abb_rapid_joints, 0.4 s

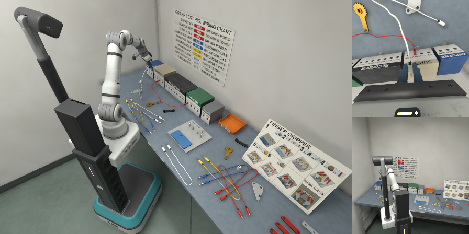R joints -13 32 87 -20 49 59, 695 88 228, 28 -20 -94, 57 82 0, 13. Torso joints 519. Base. Camera -568 -684 1015, 67 29 -68, 40 -92 1
MoveAbsJ [-12.9,32.4,87.0,-19.8,48.6,59.2], vmax, fine, tool0;
g_MoveTo 12.6;
Set_torso [519.0];
Set_base [0.0,0.0,0.0];

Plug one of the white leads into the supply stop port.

MoveAbsJ [-10.4,40.2,92.9,-24.0,33.8,59.9], vmax, fine, tool0;
g_MoveTo 0.0;
Set_base [0.3,0.0,0.0];
